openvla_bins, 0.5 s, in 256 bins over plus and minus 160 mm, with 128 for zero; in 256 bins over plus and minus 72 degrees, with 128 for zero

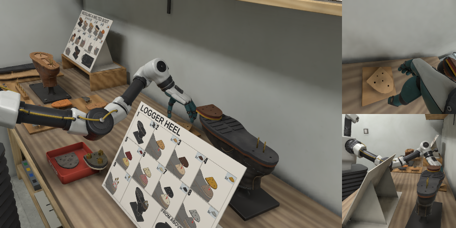R 41 8 1265, -4 90 44, 99 10 -11, 78, tips 15 0 125, 21 93 126, 4 94 126, -12 95 122, -28 96 107. Base. Camera 658, 4 -90 -44

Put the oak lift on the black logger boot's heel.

131 135 142 128 134 130 238 128 123 128 128 133 128 128 133 128 128 132 128 128 131 126 128 128 128
